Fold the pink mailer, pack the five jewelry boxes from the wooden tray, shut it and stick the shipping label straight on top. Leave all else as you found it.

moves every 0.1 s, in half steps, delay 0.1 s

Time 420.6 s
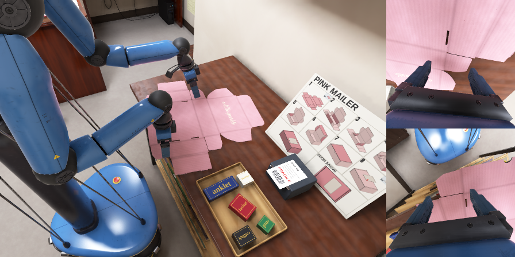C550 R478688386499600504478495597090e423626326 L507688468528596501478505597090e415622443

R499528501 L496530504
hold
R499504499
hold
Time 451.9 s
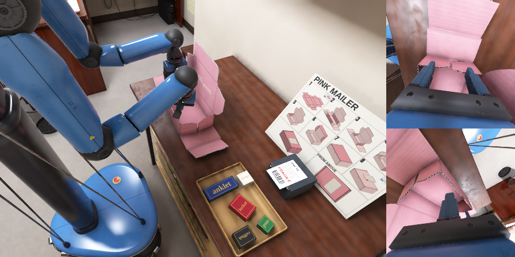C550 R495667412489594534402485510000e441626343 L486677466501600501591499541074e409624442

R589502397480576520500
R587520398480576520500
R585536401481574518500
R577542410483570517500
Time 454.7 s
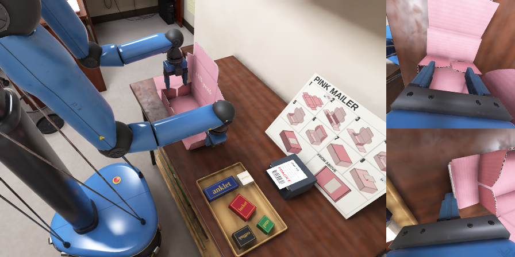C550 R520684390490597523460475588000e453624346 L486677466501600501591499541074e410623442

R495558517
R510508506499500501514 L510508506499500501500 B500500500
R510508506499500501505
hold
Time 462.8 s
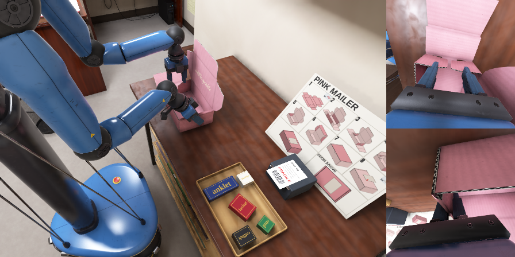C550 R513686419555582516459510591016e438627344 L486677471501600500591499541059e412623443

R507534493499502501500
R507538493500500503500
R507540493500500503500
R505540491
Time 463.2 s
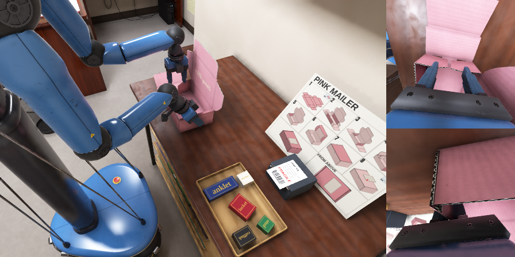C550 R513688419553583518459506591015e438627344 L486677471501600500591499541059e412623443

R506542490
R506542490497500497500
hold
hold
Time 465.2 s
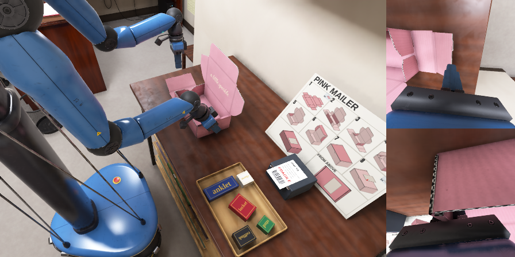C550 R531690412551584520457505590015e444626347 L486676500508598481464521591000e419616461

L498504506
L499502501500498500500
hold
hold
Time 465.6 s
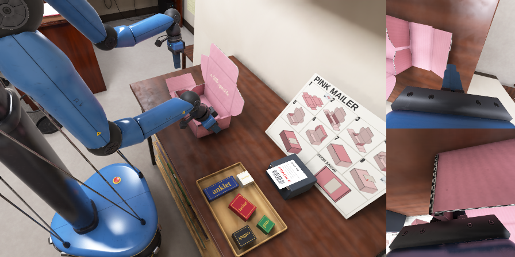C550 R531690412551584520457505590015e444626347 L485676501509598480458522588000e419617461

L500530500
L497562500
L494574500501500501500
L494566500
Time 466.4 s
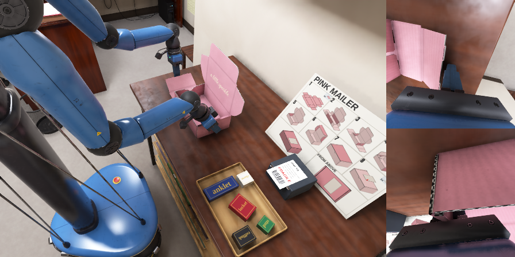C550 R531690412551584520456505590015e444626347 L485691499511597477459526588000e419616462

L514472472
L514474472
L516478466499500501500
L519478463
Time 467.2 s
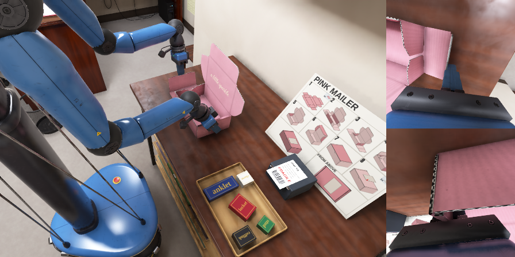C550 R531690412551584519457505590015e444626347 L491682486512596474459529587000e419618456

L509512481494500498500
L505522488
L501532496503500503500
L500540503507500504500
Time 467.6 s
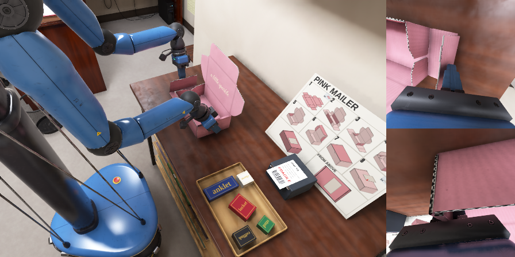C550 R531690412551584520457505590015e444626347 L492686483513595473459530586000e419618455

L498542506507500504500
L499536504507500504500
L500512500
L501488493
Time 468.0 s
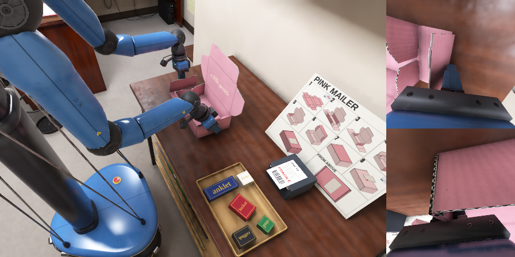C550 R531690412551584520457505590015e444626347 L492691484510597478458525588000e420618455

L505476488
L506470484499500499514
L508470485496502499509
L506470487496502499528
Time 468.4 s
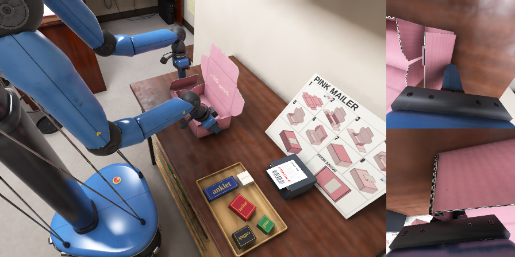C550 R531690412551584520456505590015e444626347 L493685482511597477459525587000e419618454

L505468488
L505468488496500499540
L508470485493500496537
L511474478491500495500
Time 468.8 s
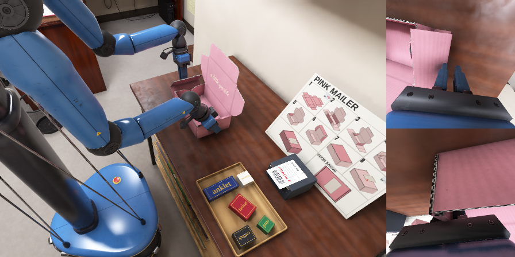C550 R531690412550584520456505590015e444626347 L494678480512596474459528587033e419619454

L516478466493500496500
L520484459494500498500
L523492453496500499500
L523498453496500499500
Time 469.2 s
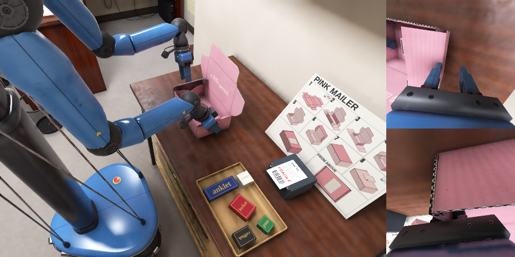C550 R531690412550584520456505590015e444626347 L498675471514594470460533585044e419619451

L520506456
L519510461
L518514465501502501500
L515518471504500501496
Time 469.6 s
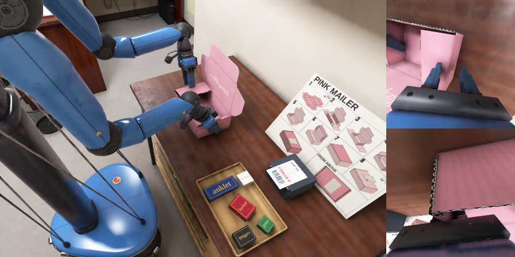C550 R531690412550584520456505590015e444626347 L502676463514594470460533585044e421619449

L510514482513500506500
L505510491519500509500
L503504497513500506506
hold
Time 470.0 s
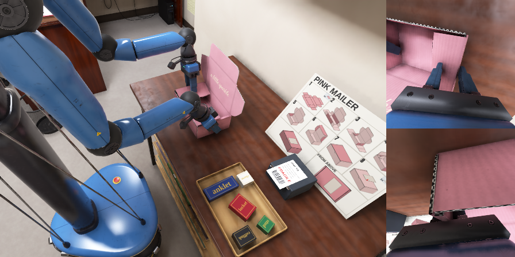C550 R531690412550584520456505590015e444626347 L503678460510597479459523588040e422619446

L501502501501500501500
hold
hold
L501502501
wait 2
L498514509543500503500
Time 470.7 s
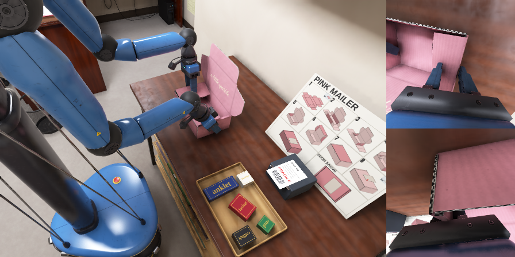C550 R531690412550584520456505590015e444626347 L503678460509597479458523588041e422619446

L497522516585498503495
L502522515574500486500
L509524516542504462485
L510528522521506455500
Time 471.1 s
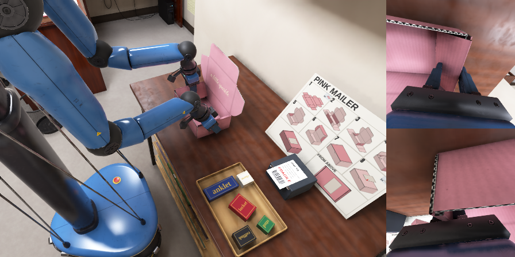C550 R531690412550584520456505590015e444626347 L504682462517596524458485589041e413623437

L510526522514506457469
L508524521511504467500
L506526514509502478490
L505524510506500490492
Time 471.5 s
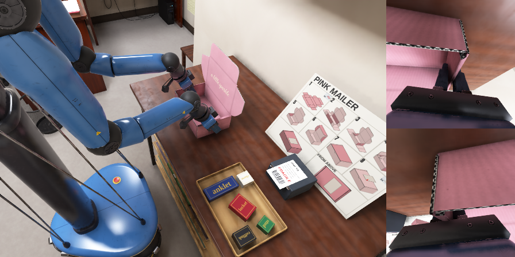C550 R531690412551584520457505590015e444626347 L505684466544585530458490590015e401626436

L501522511507498498492
L499520510507498504493
hold
hold
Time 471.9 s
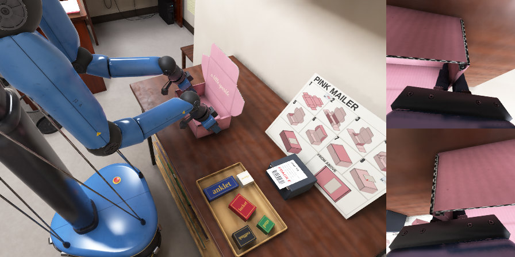C550 R531690412551584520457505590015e444626347 L506685466547582531458490590015e400626436

L499516507506498502506
L499518507
L498522509504498504500
L498528509502498504500
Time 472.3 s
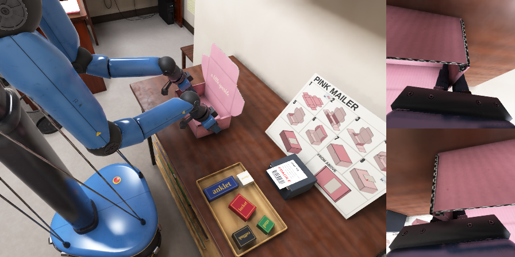C550 R531690412551584520457505590015e444626347 L506686466548582531458490590016e400626436

L499534507499498501500
L498538506497498500500
L498540506499498501500
L496538507500498503500
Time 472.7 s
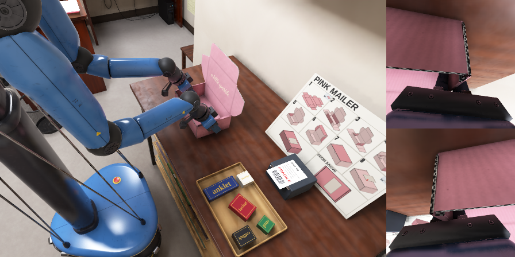C550 R531690412551584520457505590015e444626347 L506689466549583529458494590016e401626436

L496540507
L498540509
hold
hold
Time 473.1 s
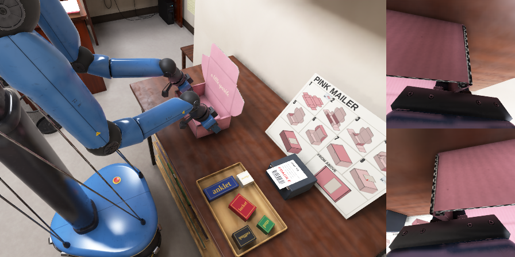C550 R531690412551584519457505590015e444626347 L506690466548584527458495591015e401626437

R505504497 L496516510
R505502497497500495515 L496502510506498500514
R505500497497500495513 L498498509506498500513
hold
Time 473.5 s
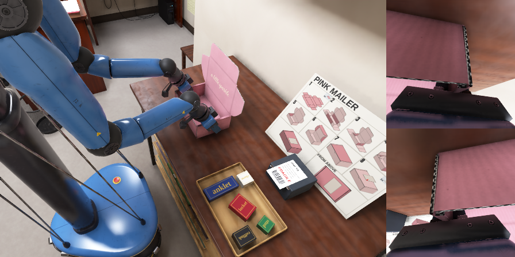C550 R531690412551584520457505590015e444626347 L506690466547584527457495590015e401626436

hold
hold
hold
R498500496 L496498499
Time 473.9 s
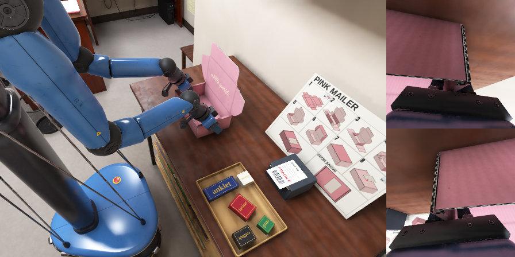C550 R532689412552583519457507590028e444626347 L506689467547583529457493590028e401626436

R478470489 L481470488
R458438481 L463440478
R449420479 L454424473
R452420476500500500533 L452424473500500500512
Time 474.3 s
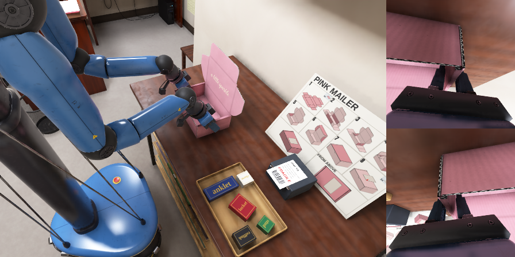C550 R526680410553583518457507590028e437627341 L500681464547583529457493590028e392627435

R469432459496500504500 L448426483499500501500
R495450439492502509500 L443432498496498504500
R530478415490504515500 L429448528492498509500
R557502393487504521500 L414460557488498513500
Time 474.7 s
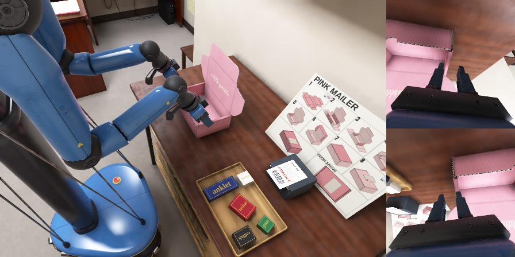C550 R521667399549586515457508590037e433627337 L488665461546585528457494590040e382627433

R567510386489502522500 L405464571485500514500
R565512384491500522500 L411466568485500511500
R565512384496500520500 L444480542492500506500
R566510387498500520500 L481494515
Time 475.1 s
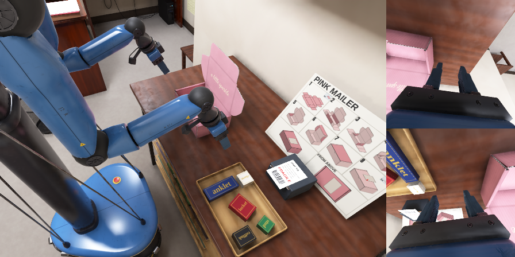C550 R535669374534594509456507590061e443626340 L469657475539590519457500590040e378626430

R563510396501498517500
R554510409502496513500
R537506437501498508500 L500500500500500500500
R519500466500500506500
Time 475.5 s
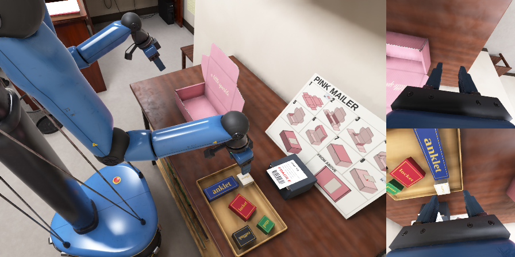C550 R547672353523597511454501589061e455624339 L468657476538591519457499590040e378626430

R506498487
hold
hold
hold
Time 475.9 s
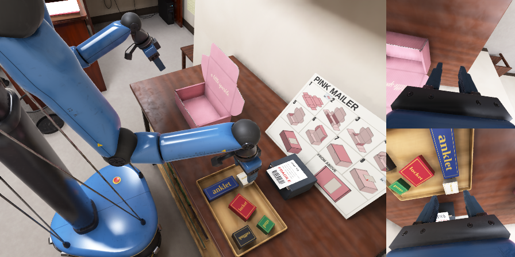C550 R549672351521597511454500589061e457624339 L468657476538591518457500590040e378626429

R509532505
R516564509
R518568510
R515558510499500499500
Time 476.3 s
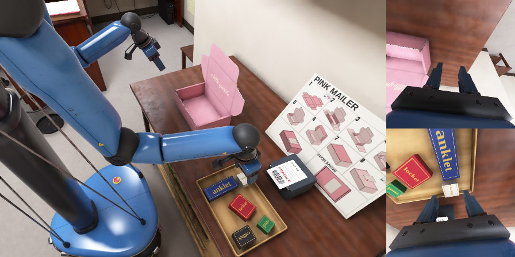C550 R551681352521597511454500589061e459623339 L468657476538591518457500590040e378626429

R512548508
R509536505500500500478
R503518503
R500506500
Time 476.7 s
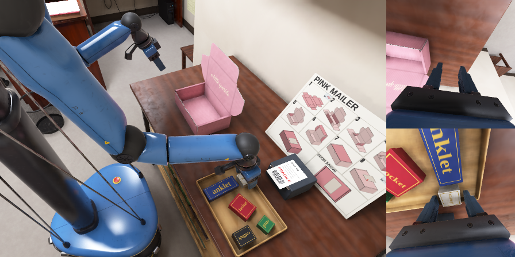C550 R554690353521597511454500589061e462622340 L468657476538591518457500590040e378626429

hold
hold
hold
R500492500
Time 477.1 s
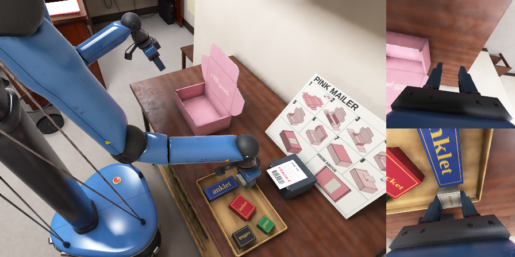C550 R554691353521597511454500589044e462622340 L468657476538591518457500590040e378626429

R499458501500500500494
R496424507
R482416529
R464426556499500501500
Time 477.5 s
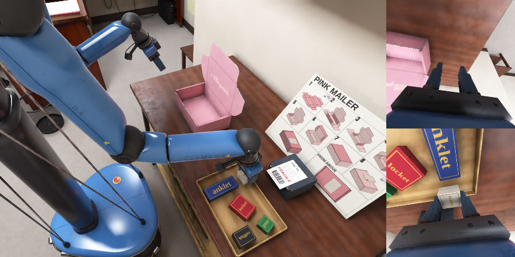C550 R553679355521597511454500589044e460623340 L468657476538591518457500590040e378626429

R447450584
R434472604499500504500
R429482610
R429484610500502503500
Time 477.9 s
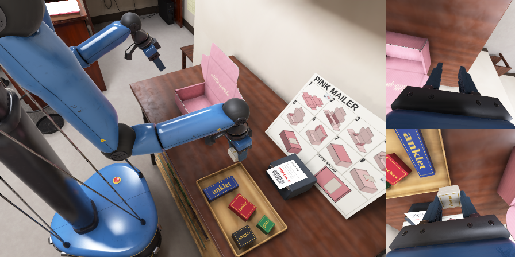C550 R541670374520598509454501589044e453625344 L468657476538591519457500590040e378626430

R430486609
R430486609
R430488612
R433492617
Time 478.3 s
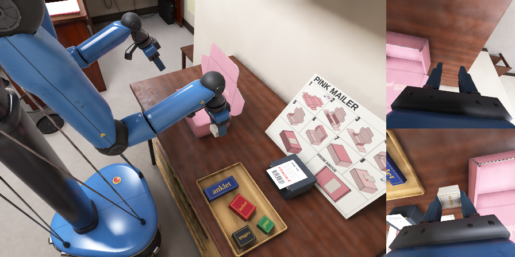C550 R526666398520598509455501590044e449625349 L468657476538591519457499590040e378626429

R438498618
R439502620500502500500
R442504620501502499500
R443506618
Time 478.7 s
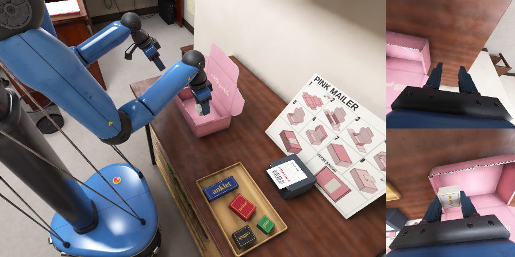C550 R512666424520598508456502590044e450623359 L468657476538591519457499590040e378626429

R447506608503500500500
R453504595504500498500
R468500566
R484498536
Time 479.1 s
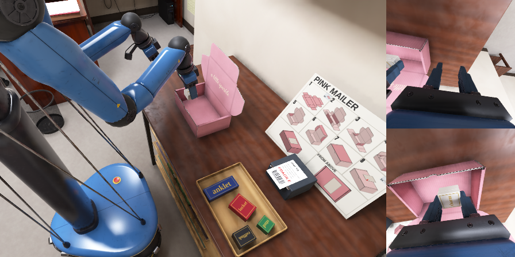C550 R502667446522597510457501590044e451619370 L468657476538591518457500590040e378626429

R494500516
hold
hold
hold
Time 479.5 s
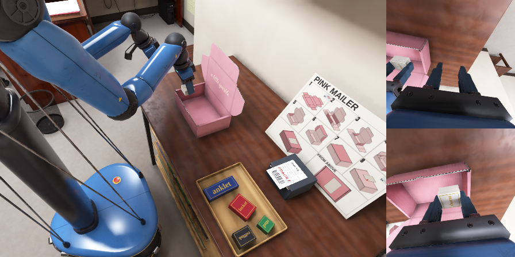C550 R500667449521597510456500590044e451618372 L468657476538591518457500590040e378626429

R504540501500502500500
R509582502
R507594501
R504586498
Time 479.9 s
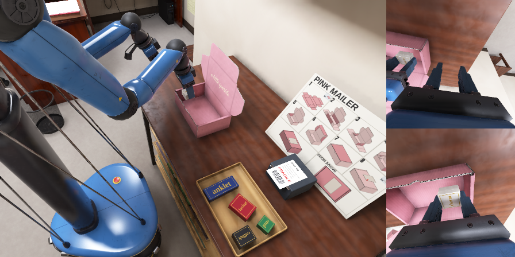C550 R501679449521597510457500590044e452618373 L468657476538591518457500590040e378626429

R501560499
R500532500501500499514
R500512500500500500506
R500504500500500500500
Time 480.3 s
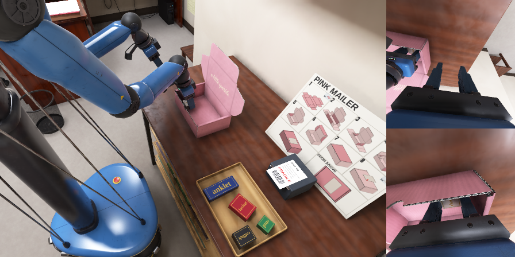C550 R502690449522597510457500590044e453617374 L468657476538591518457500590040e378626429

R500500500
hold
hold
hold
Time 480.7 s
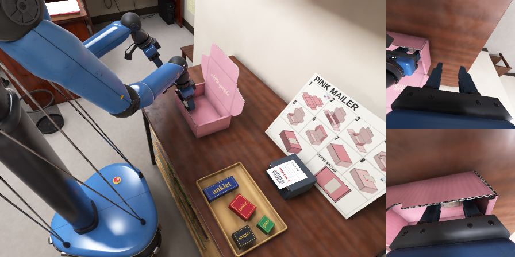C550 R502690449522597510457500590050e452617374 L468657476538591518457500590040e378626429

hold
R499450501
R501404499500500500511
R510398477
R524418446499500501500
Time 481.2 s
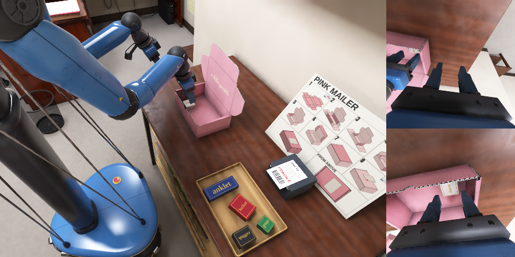C550 R503675447522597510457500590058e451619370 L468657476538591518457500590040e378626429

R542452414497498503500
R556484389497498503500
R559498376497500503500
R559498373497500503500
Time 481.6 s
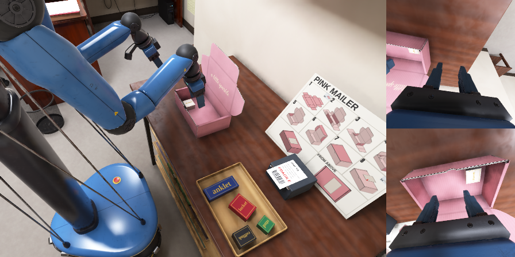C550 R514668425520598510456500590061e451623358 L468657476538591518457500590040e378626429

R549498372
R538500370499498501500
R526504365
R517506363499498499500
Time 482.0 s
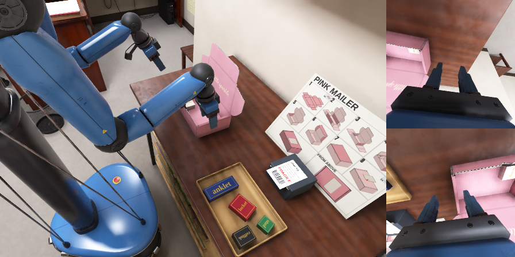C550 R522669397518598510455499589061e447626346 L468657476538591518457500590040e378626429

R516508362
R515506363500498497500
R513504365
R511504368500498497500
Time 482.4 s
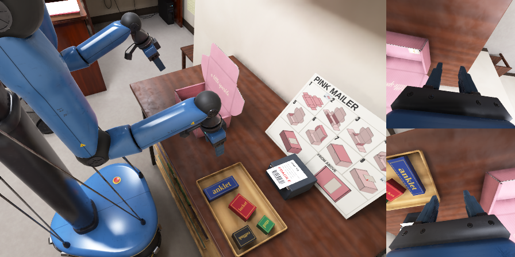C550 R525670367519598511454499589061e438627338 L468657476538591518457500590040e378626429

R508504376
R506504393498498496500
R506502427
R505500459
